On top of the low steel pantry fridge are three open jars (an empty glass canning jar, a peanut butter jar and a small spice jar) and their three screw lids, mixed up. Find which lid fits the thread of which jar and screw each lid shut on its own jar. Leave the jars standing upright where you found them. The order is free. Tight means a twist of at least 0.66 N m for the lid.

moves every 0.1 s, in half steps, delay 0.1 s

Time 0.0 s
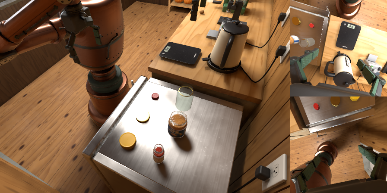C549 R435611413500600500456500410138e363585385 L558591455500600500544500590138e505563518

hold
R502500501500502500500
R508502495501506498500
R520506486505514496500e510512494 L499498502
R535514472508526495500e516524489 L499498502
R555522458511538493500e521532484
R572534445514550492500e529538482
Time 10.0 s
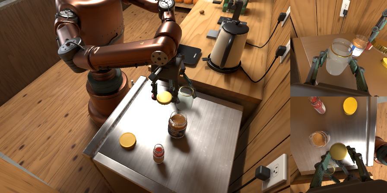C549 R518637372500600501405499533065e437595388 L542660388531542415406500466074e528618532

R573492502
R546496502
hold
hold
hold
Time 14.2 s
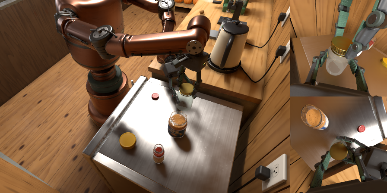C549 R542642388500600500431500572064e459594405 L542660388531542414406500467074e528619532

R503506499500626500500
R503508499498626499500
R503508499498624499500
R503506499499624497500
R504508498499624497500
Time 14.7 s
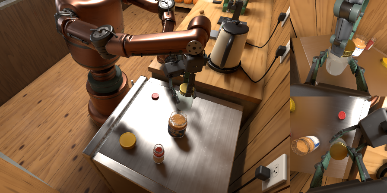C549 R542642388500600500509500600064e460594405 L542660388530542414406500467074e528619532

R504508498498626499500
R504508498500626500500
R502508497500626500500
R502508497498624499500
R501508498498624499500
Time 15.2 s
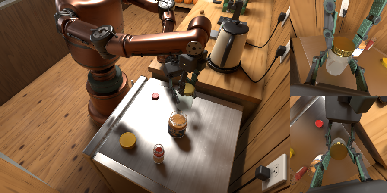C549 R542643388500600500581500559064e460594405 L542660388530542414406500467074e528619532

R501508498498624499500
R501508498498626499500
R499508497499626497500
R499508497499626497500
R499508497500624500500
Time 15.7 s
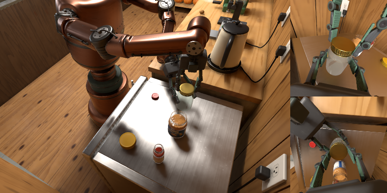C549 R542643388500600499598500479064e459595405 L542660388530542414406500467074e528619532

R501508498500620500500
R501508498498606499500
R501508498498588499500
R501508498498568499500
R501508498498554499500
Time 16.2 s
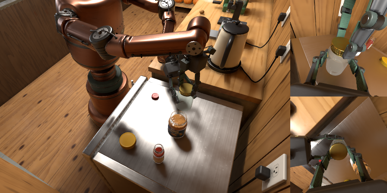C549 R542643388500600500558500419064e459595405 L542660388529542414405500469074e528619533

R501508498498542499500
R501508498498534499500
R501508498498526499500
hold
R501506498500514500500
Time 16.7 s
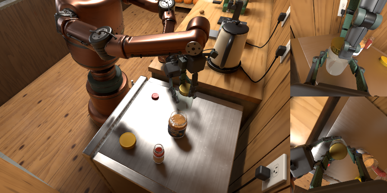C549 R542643388500600499537499407066e459595404 L542660388528542414405500469074e528618533

hold
R501508498500512500500
hold
hold
hold
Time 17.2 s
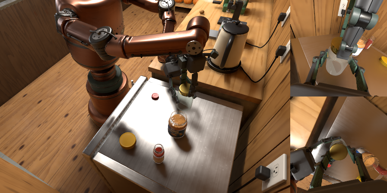C549 R543643388500600499533499406065e459595404 L542660388528542414405500469074e528619533

R500500500500500500500 L500500500500500500500
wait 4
L500498500
hold
hold
hold
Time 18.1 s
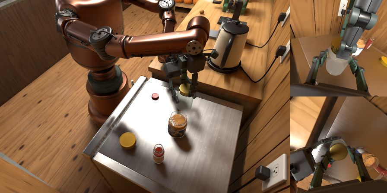C549 R543643388500600499533499406065e459595404 L542660388528542414405500469074e528618533

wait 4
R499500502500500500517 L499500502500500500516
L500502500500496500500
L500504500502494501500
R500498500 L498504499502494501500
hold
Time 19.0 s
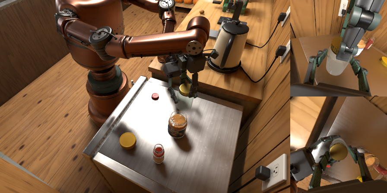C549 R543643388500600499533499406078e459595404 L542660388529542414405500468090e528619533

hold
hold
hold
R497490498503492499508 L495490516500500500510
R491482495504478500516 L488482532
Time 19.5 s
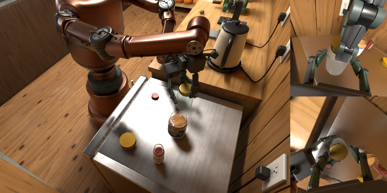C549 R543643388500600499533499406083e459595404 L542660388530543415406500466090e528618532

R475468483504456500500 L480468558
R455462471502436501500 L468458577
R426464452500424500500 L461448581500498500500
R403472436500418500500 L451442571500494500500
R384480422500416500500 L437438535500488500500
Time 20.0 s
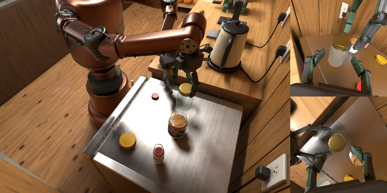C549 R535637383500600500564500423098e454593400 L537653400531542415406500466100e533614541

R376484415500414500500 L427436494500482500500
R373488413500414500500 L422430451500478500500
R373488413502416501500 L420426422500474500500
R374486414502416501500 L427422400501470498500
R373486415502416501500 L434424391501468498500
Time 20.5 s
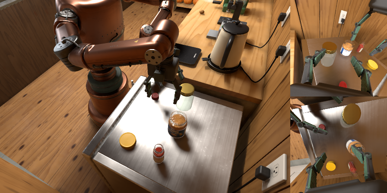C549 R511634366500600500596500471098e432593386 L523640395542542419411500454100e530605534

R375484416500416500500 L446426387500470500500
R377486418500416500500 L460430390500472500500
R382486421500418500500 L475440406500476500500
R390486427500422500500 L483452427500480500500
R404488438500434500500 L492468455
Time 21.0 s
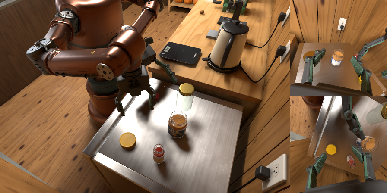C549 R486632350501600501596499528098e411591380 L515626374556543429422500438100e507597508

R425490451500448500500
R453494470499468502500
hold
hold
L500500500
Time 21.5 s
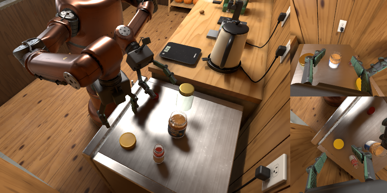C549 R474630342501600501584499554098e401590379 L514624370559543432424500435100e499596501

hold
R499498502500500500500
hold
hold
L499498502
hold
R501498503
L500496504
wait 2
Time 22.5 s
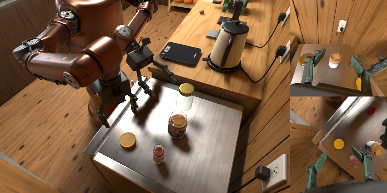C549 R474630342500600501584499554098e401590379 L514624370559543432424500435100e499596501

R501498503
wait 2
R500502500 L502504501
R500514500e502518497 L502516501e505526499
R500532500e503536495 L503534502e512550495
R501552498e502554492 L503552499e517570494
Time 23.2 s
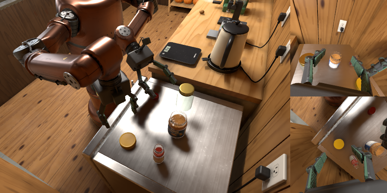C549 R474631342501600501584499554098e401590379 L514625370559542431424500435100e499596502

R501568498501500503500e499564490 L504568500e521584492
R501568498e499566490 L503568499500500500500e521584492
R500564500e499564490 L502564501e521580492
R501558503e497560489 L502556501e521572492
R501558503e497560489 L499558502e521572492
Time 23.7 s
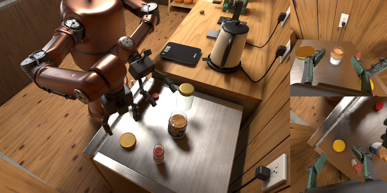C549 R475644341500600501584500554098e401602377 L514638370559543432424500435100e503612500

R499556502e496560491 L499556502e521570492
R499552502e496558491 L502552501e520568491
R499548502e498554492 L500548500e520564491
R499548502e496554491 L499548502e521566489
R499548502e496558491 L498548503e521570489
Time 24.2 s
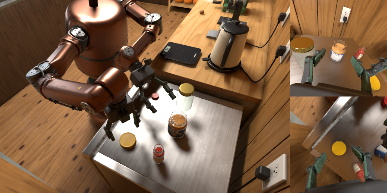C549 R474655341499600501584500554098e400614375 L514648370559543432424500435100e507625499

R499542502e496554491 L498542503e521566489
R496528502501500498500e497544493 L496526502e518554490
R496510502e496528495 Le510532492
R498500503
hold
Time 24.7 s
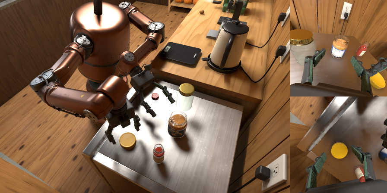C549 R474662341500600501584499554098e399623374 L514655370559543432424500435100e511637497

hold
L501502503
hold
L502500501
R501506498497496501500 L509506489
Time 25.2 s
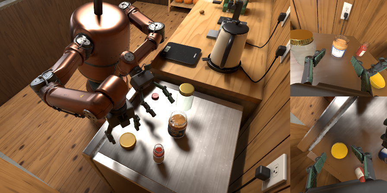C549 R474662342500600501584499554098e399624374 L514655370559543432424500435100e511637496

R505514496497490501500 L524516472
R507528492497482501500 L540530452
R509536489497478501490 L557542436
R510538492498480499500 L562548427
R506536494498486499500 L563548428498500499492
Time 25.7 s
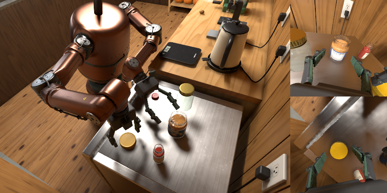C549 R475666340500600500579500561096e399625373 L520659362559543432424500434100e507639494

R504528498 L552538440
R502520501 L539526458
L523512477
hold
hold
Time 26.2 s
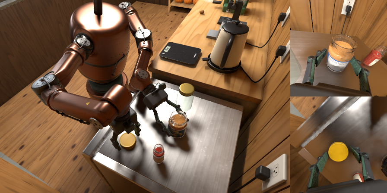C549 R476671340500600499576500565088e399627373 L529666352559543432424500434092e493642487

R500498500500500500471 L502500501498500499473
hold
L499500502500500500500
hold
hold
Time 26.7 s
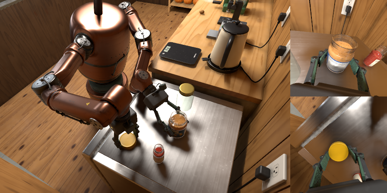C549 R476671339500600499576500565072e399627373 L529666352559542432424500435077e492643487

hold
hold
hold
hold
hold
R502482504500494500500 L495492504
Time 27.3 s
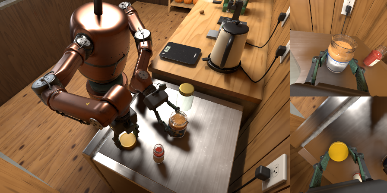C549 R476671339500600499576500565071e399627373 L529666352559542432424500434075e492643486

R505462508500488500500 L489488507
R516430516500468500500 L472486516
R526404527500446500500e543470502 L453484528
R542382539500420500500 L437486539
R554372546499400502500e567428517 L427492545e534498513
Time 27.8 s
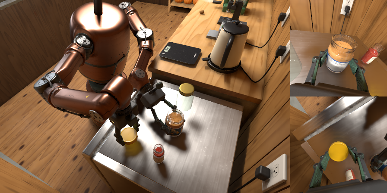C549 R479660341501600500562500578071e402625373 L525665354559543432424500435075e495642488

R560378552499386502500e566416523 L434496540e534502518
R558392555497378501500e559414526 L448500532e522504511
R555422556498378499500e551442521 L466504522e515506506
R554452551498384499500e542466516 L483506513
R544476543500402500500e534472513
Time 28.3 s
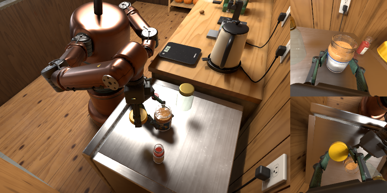C549 R490640351500600500489500599071e415611377 L514666361559543432424500435075e501643491

R536490533500424500500e523474512
R522494522500452500500
hold
L499498502
hold
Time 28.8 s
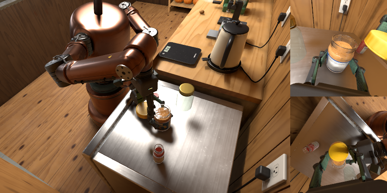C549 R496638356500600499449500586071e420606379 L513666361559542432424500434075e502643491

hold
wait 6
R508500507499478502500
R516502512498452503500e512488507
R529504517495420504500e523488509
R539504521494400506500e532484512
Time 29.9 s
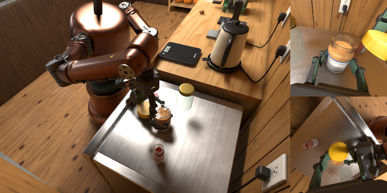C549 R497638357499600499437500578071e421606379 L513666361560542432424500434075e502643491

R544506524492388505500
R547506523491382504500
R547506523489380503500
R548506521490382501500
R544510519491392499500
